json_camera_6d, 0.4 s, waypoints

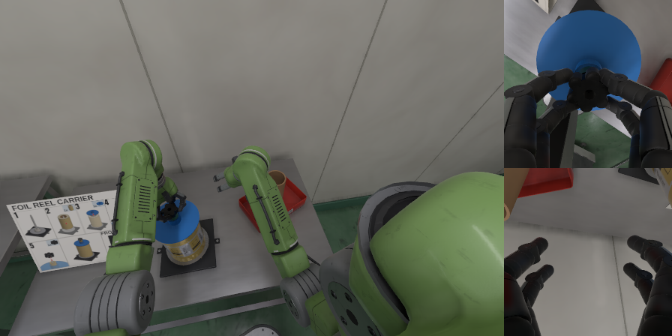R -64 37 767, -26 17 95, -90 33 -30, 89, tips 19 -53 147, 18 53 147, -18 53 147, -18 -52 147. L -271 141 722, 0 67 74, 65 -56 51, 25, tips 20 17 145, 18 -24 146, -18 -14 145, -18 26 146. Base. Camera 927, 0 -67 -75
{"right": {"position": [-0.064, 0.037, 0.767], "rotation": [0.364, 0.929, -0.070, -0.896, 0.329, -0.300], "gripper": 0.089, "thumb": [0.019, -0.053, 0.147], "index": [0.018, 0.053, 0.147], "middle": [-0.018, 0.053, 0.147], "ring": [-0.018, -0.052, 0.147]}, "left": {"position": [-0.271, 0.141, 0.722], "rotation": [-0.759, -0.487, 0.433, 0.652, -0.563, 0.509], "gripper": 0.025, "thumb": [0.020, 0.017, 0.145], "index": [0.018, -0.024, 0.146], "middle": [-0.018, -0.014, 0.145], "ring": [-0.018, 0.026, 0.146]}, "base": [0.000, 0.000, 0.000]}

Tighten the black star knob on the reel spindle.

{"right": {"position": [-0.064, 0.037, 0.767], "rotation": [0.364, 0.929, -0.070, -0.896, 0.329, -0.300], "gripper": 0.090, "thumb": [0.019, -0.053, 0.147], "index": [0.018, 0.053, 0.147], "middle": [-0.018, 0.053, 0.147], "ring": [-0.018, -0.053, 0.147]}, "left": {"position": [-0.270, 0.141, 0.720], "rotation": [-0.537, -0.630, 0.561, 0.844, -0.397, 0.362], "gripper": 0.009, "thumb": [0.018, -0.007, 0.132], "index": [0.019, 0.021, 0.120], "middle": [-0.017, 0.016, 0.127], "ring": [-0.017, -0.023, 0.118]}, "base": [0.000, 0.000, 0.000]}
